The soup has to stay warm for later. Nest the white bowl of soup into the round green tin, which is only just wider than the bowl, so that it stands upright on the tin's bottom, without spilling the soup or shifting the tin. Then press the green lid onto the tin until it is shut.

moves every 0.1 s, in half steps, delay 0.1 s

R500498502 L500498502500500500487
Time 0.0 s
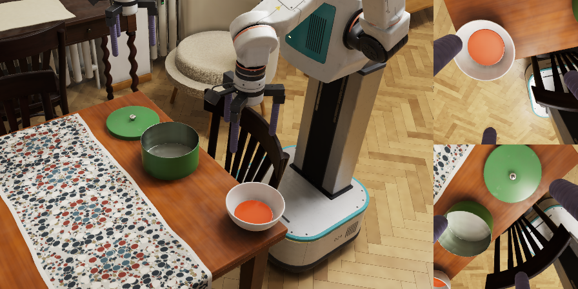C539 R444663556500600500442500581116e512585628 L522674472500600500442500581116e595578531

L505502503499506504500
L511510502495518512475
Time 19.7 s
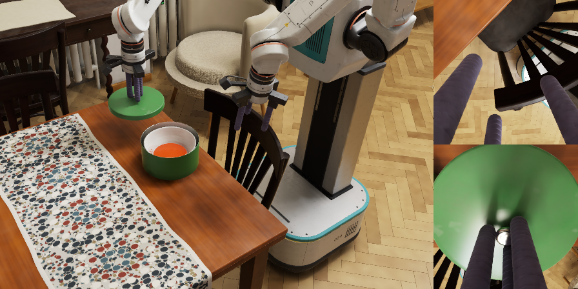C539 R449704552499600500401499514020e501596624 L530698516490599513490486598070e610574530

R561502422e519522450
R561502422
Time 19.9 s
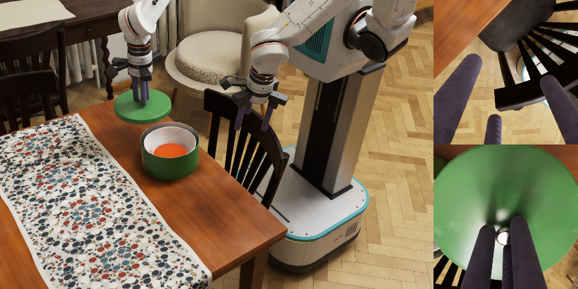C539 R456704544500600500401500514020e504598618 L530698516490599514490486598070e610574530

R561500420498500500500
R561502422
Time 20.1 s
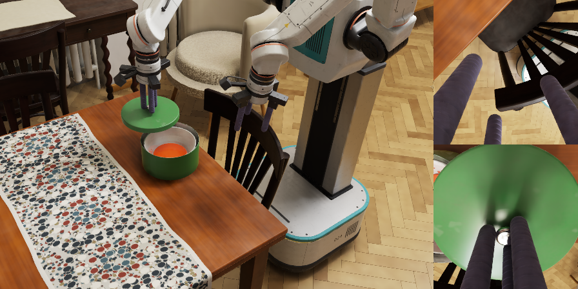C539 R462704535500600500401500514020e507600612 L529698516490599514490486598070e610574530

R555500431
R546500444
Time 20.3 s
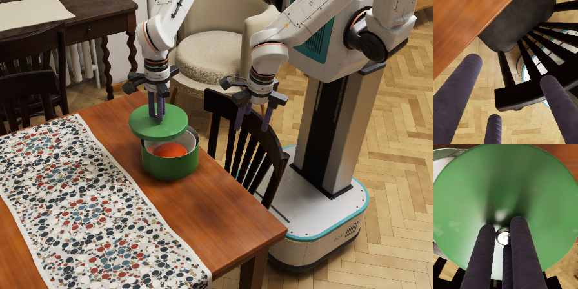C539 R469705526499600500401499514020e510603607 L530698516490599514490486598070e610574530

R530500462
R518500479
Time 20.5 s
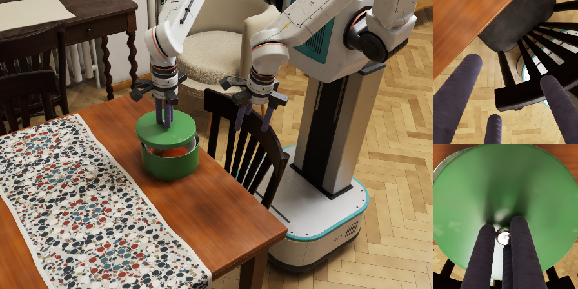C539 R474705520499600500401499514020e512605604 L530698516490599514490485598070e610574530

R508498492
hold
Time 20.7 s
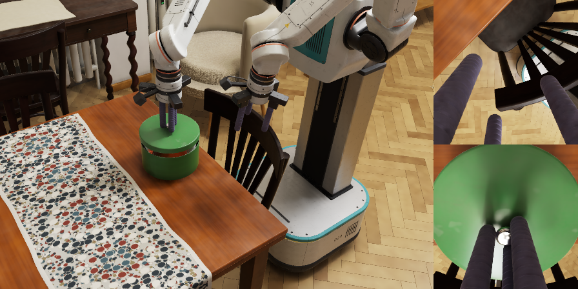C539 R475705518499600500401500514020e512606603 L530698516490599514490485598070e610574530

hold
hold
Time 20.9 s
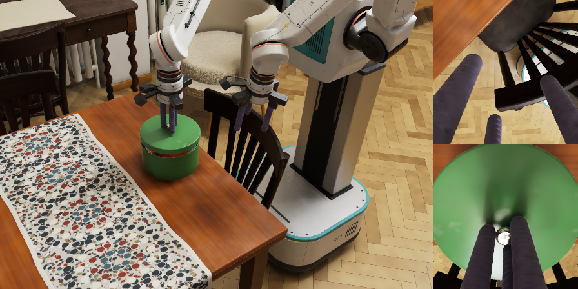C539 R475705518500600500401500514020e512606603 L530698516490599514490485598070e610574530

hold
hold
